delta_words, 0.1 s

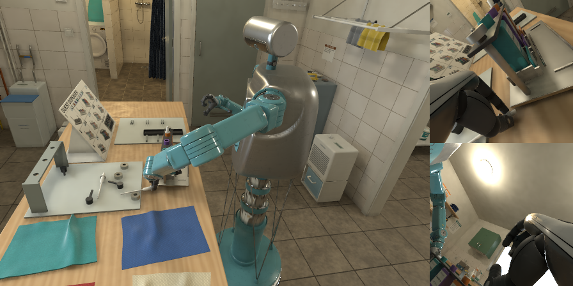R -21 536 1282, -51 37 -78, -21 -93 -31, 22, tips 17 21 106, 17 72 108, 6 44 74. L -196 719 867, 1 99 12, 47 11 -88, 0, tips 15 -36 124, 16 -56 126, 6 -44 67. Base. Camera 740, 4 49 87, 100 -8 0

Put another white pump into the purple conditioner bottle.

R open 1t500500500i500500500m500500500 L left 2 up 6 near 1t502485495i503515493m500500498 B500500500
